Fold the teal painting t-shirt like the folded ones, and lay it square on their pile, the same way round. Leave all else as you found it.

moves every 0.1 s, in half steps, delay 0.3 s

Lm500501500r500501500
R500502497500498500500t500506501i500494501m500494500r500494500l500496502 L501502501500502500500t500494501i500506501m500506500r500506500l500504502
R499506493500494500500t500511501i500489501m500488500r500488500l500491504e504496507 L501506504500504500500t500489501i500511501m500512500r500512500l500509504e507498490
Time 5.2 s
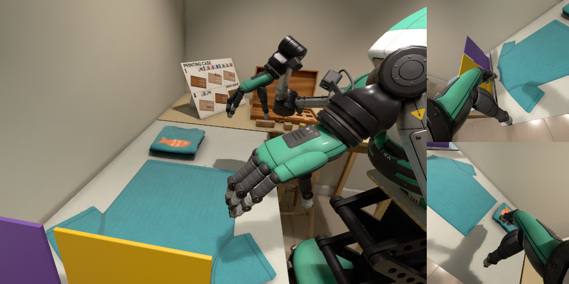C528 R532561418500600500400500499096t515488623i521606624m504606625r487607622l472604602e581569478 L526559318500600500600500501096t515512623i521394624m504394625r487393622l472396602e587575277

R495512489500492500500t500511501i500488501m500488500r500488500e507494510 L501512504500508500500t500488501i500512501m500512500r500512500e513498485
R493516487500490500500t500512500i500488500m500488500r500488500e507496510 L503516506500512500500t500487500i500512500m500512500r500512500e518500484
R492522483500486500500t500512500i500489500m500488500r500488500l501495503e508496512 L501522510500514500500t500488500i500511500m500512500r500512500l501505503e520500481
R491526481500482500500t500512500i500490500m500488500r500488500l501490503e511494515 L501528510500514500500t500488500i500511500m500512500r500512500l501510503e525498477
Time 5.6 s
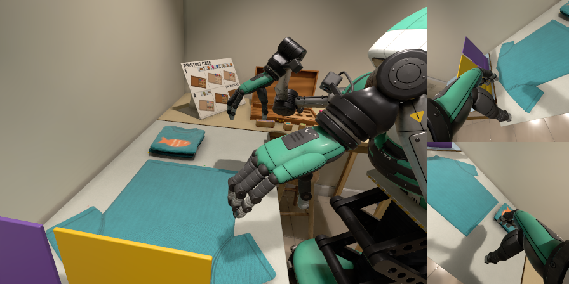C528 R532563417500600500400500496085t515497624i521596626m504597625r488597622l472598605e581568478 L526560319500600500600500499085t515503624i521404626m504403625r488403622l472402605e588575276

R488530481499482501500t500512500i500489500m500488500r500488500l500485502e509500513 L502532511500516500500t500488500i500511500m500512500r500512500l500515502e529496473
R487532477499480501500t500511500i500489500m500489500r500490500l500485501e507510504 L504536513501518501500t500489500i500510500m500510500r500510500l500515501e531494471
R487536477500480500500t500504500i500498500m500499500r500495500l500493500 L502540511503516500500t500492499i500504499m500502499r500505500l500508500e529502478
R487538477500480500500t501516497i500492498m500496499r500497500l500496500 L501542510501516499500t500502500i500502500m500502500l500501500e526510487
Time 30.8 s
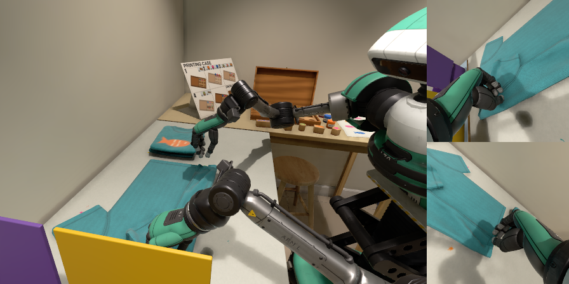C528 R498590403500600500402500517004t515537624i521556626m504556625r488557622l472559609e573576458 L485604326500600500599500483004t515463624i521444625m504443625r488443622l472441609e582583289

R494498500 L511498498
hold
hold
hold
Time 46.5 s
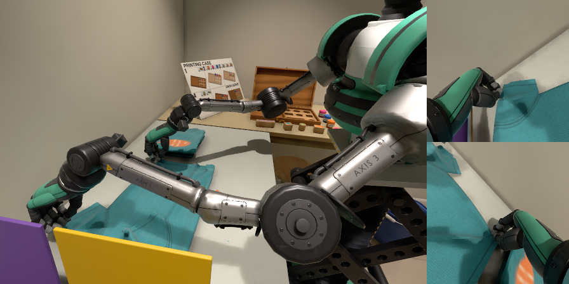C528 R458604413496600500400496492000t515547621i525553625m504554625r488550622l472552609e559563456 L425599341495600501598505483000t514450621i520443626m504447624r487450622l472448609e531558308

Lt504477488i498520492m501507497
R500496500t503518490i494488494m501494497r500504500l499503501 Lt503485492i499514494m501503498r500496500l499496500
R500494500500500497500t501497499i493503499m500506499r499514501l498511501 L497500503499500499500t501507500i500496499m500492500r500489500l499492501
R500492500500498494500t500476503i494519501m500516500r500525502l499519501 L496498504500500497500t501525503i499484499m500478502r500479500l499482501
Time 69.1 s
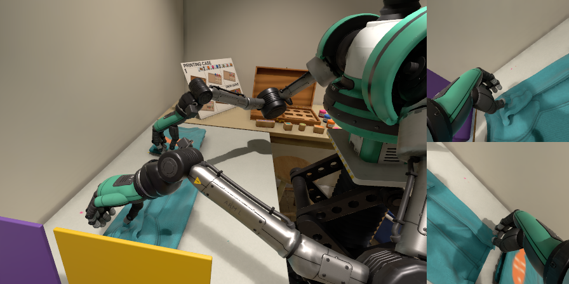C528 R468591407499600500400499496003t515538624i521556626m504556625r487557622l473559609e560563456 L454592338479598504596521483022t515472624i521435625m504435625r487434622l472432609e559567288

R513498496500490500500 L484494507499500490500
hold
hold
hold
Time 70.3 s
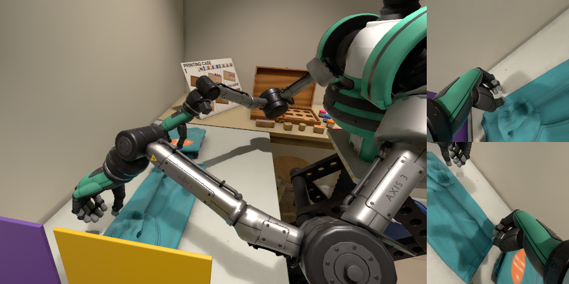C528 R474589405500600500401500483003t515538624i521556626m504556625r487557622l473559609e563564460 L447594344499600500598501482013t516467624i521438625m504440625r487441622l472438609e543564298

L503514500500500497500t501494498i500502499m500502499
L504508499t500499500i500501500m500501500
L513504499t500497499i500501500
L519502496t501493497i500503499m500501499
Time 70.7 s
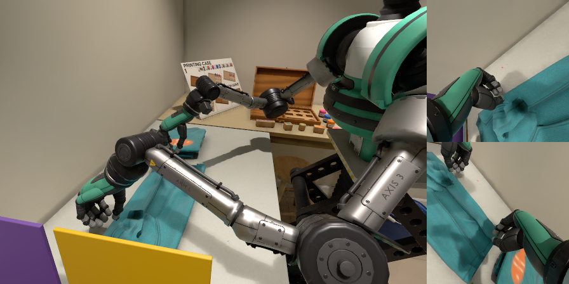C528 R474589405500600500401500483003t515538624i521556626m504556625r487557622l473559609e563564460 L447598345502600499598498482006t515463624i521442625m504444625r487444622l472441609e543565300

L524502497t501487495i500506498m500503498
L527500497t501490497m500503499
L530500497t501492498
L528498495t501494498r500504500l500504500
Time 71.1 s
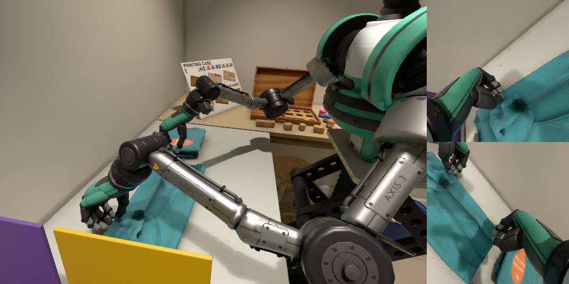C528 R474589405500600500401500483003t515538624i521556626m504556625r487557622l473559609e563564460 L449600344503600499598497482000t516459623i521443624m504445625r487444622l472442609e545566299

L530498494t499509503i500500501m500497501r500500499l500499500
L531500493l500499500
L533500494
L531502495
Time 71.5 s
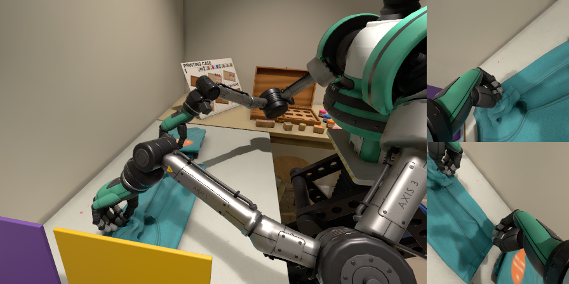C528 R474589405500600500401500483003t515538624i521556626m504556625r487557622l473559609e563564460 L455600343502600499598498482000t516453622i521444624m504447624r487444622l472442609e549567295

L530502494
L529502492
L529502492
L529502492
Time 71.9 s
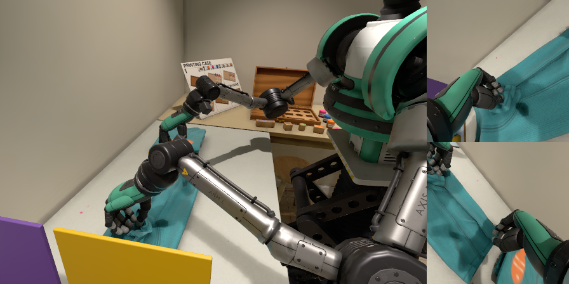C528 R474589405500600500401500483003t515538624i521556626m504556625r487557622l473559609e563564460 L462600342502600499598498482003t515462624i521444625m504444625r487444621l472442609e555567291

L524502494
L523500495
L521500496
L520500495
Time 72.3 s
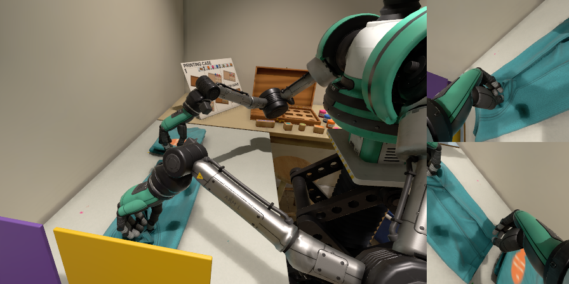C528 R474589405500600500401500483003t515538624i521556626m504556625r487557622l473559609e563564460 L469600340502600499598498482003t515462624i521444625m504444625r487444621l472442609e560567287

L517498495
L516498496
L509500497
L504500499
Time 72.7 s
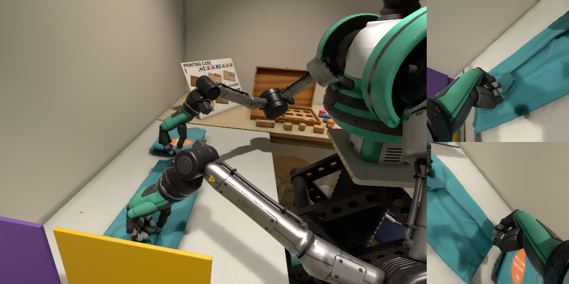C528 R474589405500600500401500483003t515538624i521556626m504556625r487557622l473559609e563564460 L473601339502600499598498482003t515462624i521444625m504444625r487444621l472442609e564567285

hold
hold
hold
L507500496
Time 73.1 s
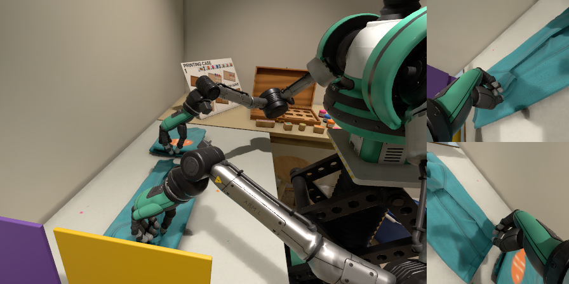C528 R474589405500600500401500483003t515538624i521556626m504556625r487557622l473559609e563564460 L475601339503600499598497482003t515462624i521444625m504444625r487444621l472442609e565566284

L513502491500500497500
L517500489
L519500491e515490484
L520500489500498500500
L520498489
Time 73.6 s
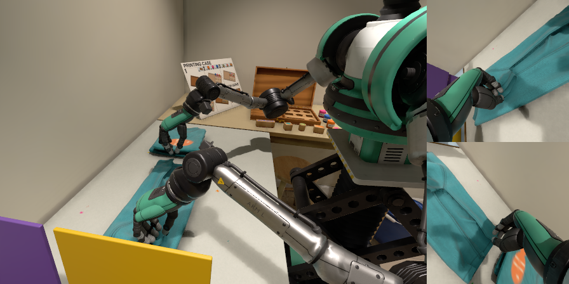C528 R474589405500600500401500483003t515538624i521556626m504556625r487557622l473559609e563564460 L477601337504600499598496482003t515462624i521444625m504444625r487444621l472442609e566566283

L520494489500500503500
L517488492
L510480499500504503500
L504470504500508503500
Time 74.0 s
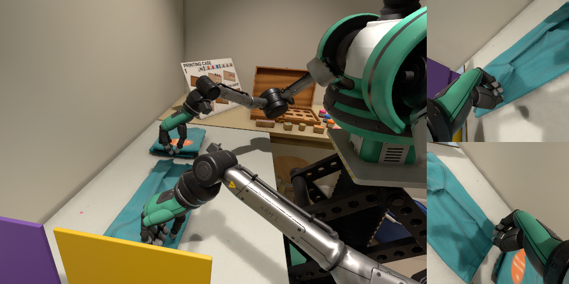C528 R474589405500600500401500483003t515538624i521556626m504556625r487557622l473559609e563564460 L482600335503600500598497483003t515462624i521444625m504444625r487444621l472442609e570564280

L501458513501512501500
L498452516501514501500
L495454515500516500500
L492460518500516500500
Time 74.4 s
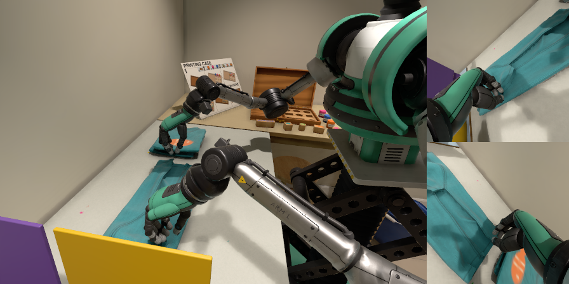C528 R474589405500600500401500483003t515538624i521556626m504556625r487557622l473559609e563564460 L483595335501600500598499479003t515462624i521444625m504444625r487444621l472442609e572562277

L487462521500514500500
L479466522500514500500
L475468526500514500500
L476472528501514499500
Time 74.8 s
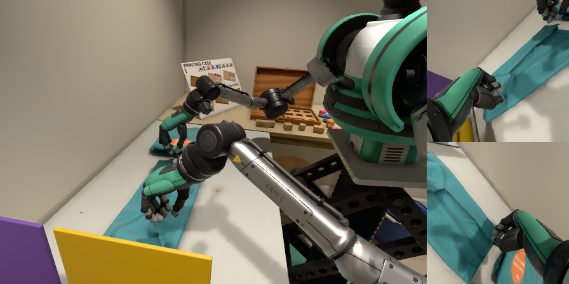C528 R474589405500600500401500483003t515538624i521556626m504556625r487557622l473559609e563564460 L482586339500600500595500468003t515462624i521444625m504444625r487444621l472442609e567559276

L485482516
hold
R503498500
hold
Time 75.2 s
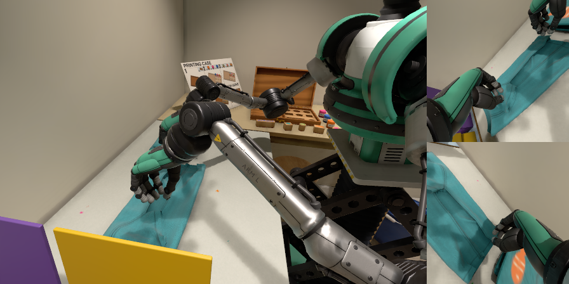C528 R474589405500600500401500483003t515538624i521556626m504556625r487557622l473559609e563564460 L477579344501600500591499458003t515462624i521444625m504444625r487444621l472442609e558559279

Rt500497500i500503500m500503500r500503500l500503500 L500498503t500503500i500498500m500497500r500497501l500497500
R507500502t500491500i500509500m500509500r500508500l500507500 L495498510500504500500t500508500i500492500m500492500r500492500l500492500
R514500500t500486500i500514500m500513500r500511499l500510500 L490498518499508501500t500513500i500487500m500487500r501491500l500487500
R523500501t500487500i500513500m500513500l500510500 L483496529500510503500t500513500i500487500m500487500r500487500l500488500
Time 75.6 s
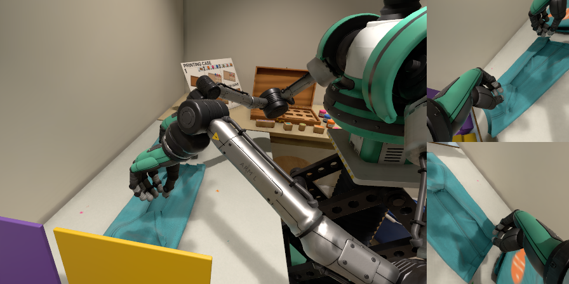C528 R474589405500600500401500483004t515537624i521556626m504556625r487557622l473559609e563564460 L477579345501600500591499458004t515462624i521444625m504444625r487444621l472441609e557559280

R530500500r500509500l500510500 L480496538501512501500l501492500
R535500500 L477496546500514500500r500494500
R537500501 L474496554500514500500
R537500501 L473498561501516501500l500499500
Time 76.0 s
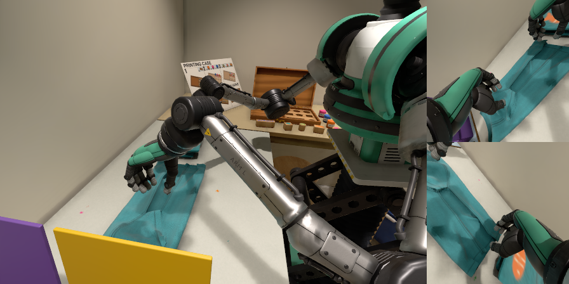C528 R478589406500600500401500483032t515523624i521570626m504571625r487568621l473570609e564566461 L474579349500600500588500453031t514476625i521430625m504430625r487431622l472428609e554559282

R537502501 L471500566501516501500
R535504500 L472498573501516501500
R531506501 L473498580500516503500
R528510501499496499500 L475502584500514503500
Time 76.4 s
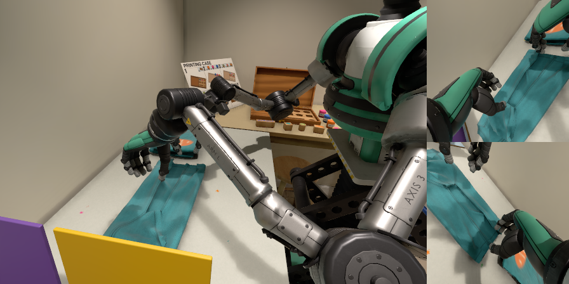C528 R485589406499600500401499483036t515521624i521572626m504573625r487573622l473575609e569568464 L469578362500600500582500443035t514478624i521428625m504428625r488427621l473425609e545561291

R525514501 L476506588501514501500
R520516501501496499500 L479514588501512501500
R513518499501496499500 L480522587500512500500
R510518499 L483528582500510500500
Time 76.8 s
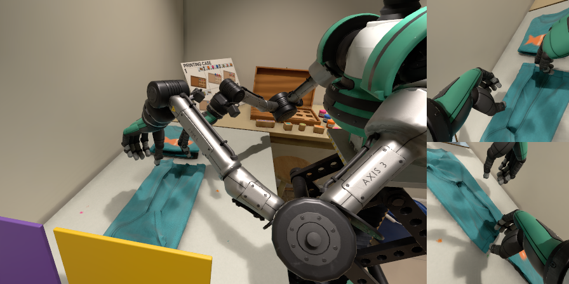C528 R492591406500600500402500482036t515521624i521572626m504573625r487573622l473575609e574570466 L463579379500600500575500434035t514478624i521428625m504427625r488427621l473425609e536561304

R506518500 L489532573501508501500
R503516500 L492536562
R503514500 L494540549
R501512499 L499548537
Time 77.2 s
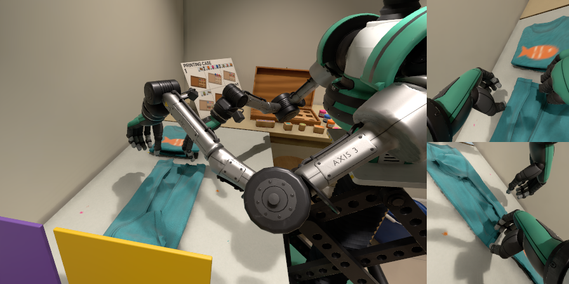C528 R495595406500600500402500480036t515521624i521572626m504573625r487573622l473575609e577571468 L459584398500600499569499427035t514478624i521428625m504427625r488427621l473425609e529560319

R501512499 L499550525
R501510499 L501544518
R501508501 L501534510
L500520506
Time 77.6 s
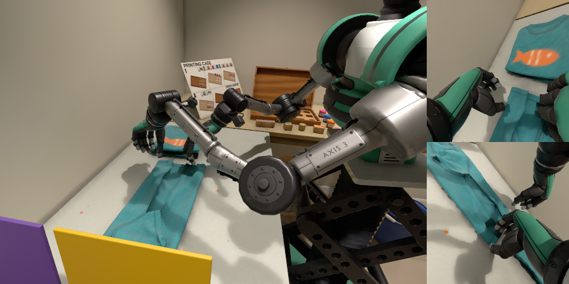C528 R495598406500600500402500480036t515521624i521572626m504573625r487573622l473575609e579571468 L458593408500600500568500427035t514478624i521428625m504427625r488427621l473425609e529560328

hold
hold
hold
hold
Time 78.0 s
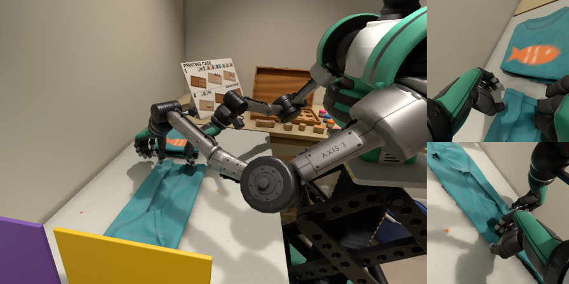C528 R496600406500600500402500480036t515521624i521572626m504573625r487573622l473575609e579572468 L458600410500600500568500427035t514478624i521428625m504427625r488427621l473425609e530562330

R499502499500502503500 L503502500500498500500
R497504497498504507500 L506506500
R499506496498504507500 L506510500500496500500
R499508496498502507500 L504512499500496500500
R500512497498502504500e507500504 L504514502
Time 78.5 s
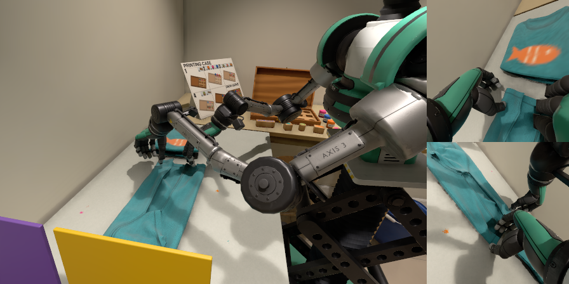C528 R495600405499600500402499481036t515521624i521572626m504573625r487573622l473575609e580572468 L458600410500600500569500427035t514478624i521428625m504427625r488427621l473425609e531562330

R500516500498502504500 L503514500500498500500
R500514500 L501514501
R503512500500500503500 L500512500
L500506500
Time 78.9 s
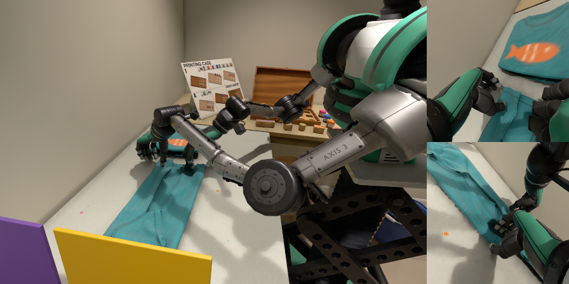C528 R495602405495600499402494483036t515521624i521572626m504573625r487573622l473575609e582573468 L459603410500600500570500429035t514478624i521428625m504427625r488427621l473425609e532563330

hold
R500500500
Lt501501500
hold
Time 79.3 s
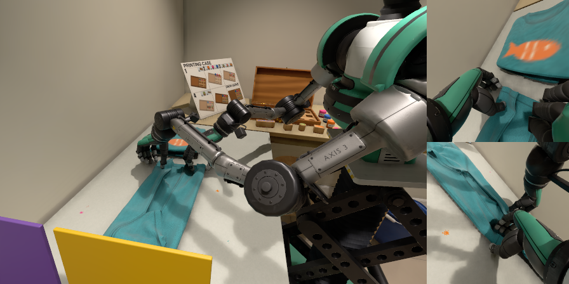C528 R495604405493600499402493483036t515521624i521572626m504573625r487573622l473575609e583573468 L459605410500600500571500429035t514478624i521428625m504427625r488427621l473425609e532564331

R500504500 L500504500
R500508500 L500508500
R500510500 L500510500
R500508500 L501510499
R500508500 L501508499t501500500
hold
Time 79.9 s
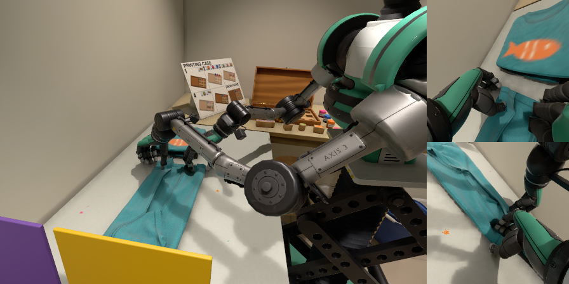C528 R495606405493600499402493483036t515521624i521572626m504573625r487573622l473575609e583573468 L459606410499600500571500429036t515479624i521428625m504427625r488427621l473425609e532564331

hold
Rt500502501i500497500m500498501r500497500l500498500 Lt501498500i500502500m500502500r500503500l500503500
Rt500504501i500496500m500496501r500496500l500496500 Lt501497500m500501500r500506500l500506500
Rt500501500i500499500m501500500r500495500l500494500 Lt502486497i499507498m500503499
Rt502516496i500492498m500496498r500494500l500493500 Lt501496500i500503500m500503500r500501500l500502500
Rt503528491i500485496m500492497r500495500 Lt501490498i500505499r500502500l500502500
